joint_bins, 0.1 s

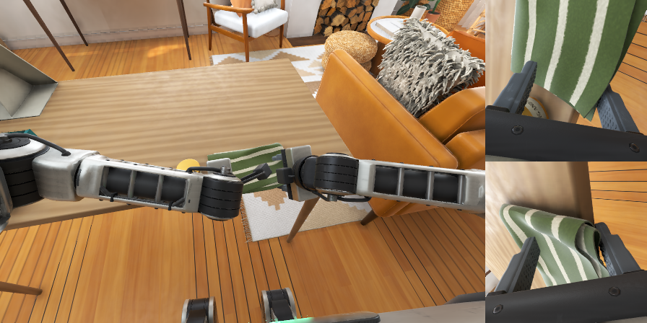R joints 43 52 -77 126 -161 65 -18, 413 -133 12, 59 21 -78, -79 -9 -61, 62. L joints 65 17 -103 114 23 -92 19, 398 12 12, 62 1 -79, -78 -9 -61, 62. Torso joints 377. Base. Head -6 53. Camera 114 -7 462, 60 -6 -79, -10 -100 0

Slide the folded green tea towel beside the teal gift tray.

128 130 128 131 127 129 129 122 128 128 129 130 129 125 128 123 128 128 128 128 128 128
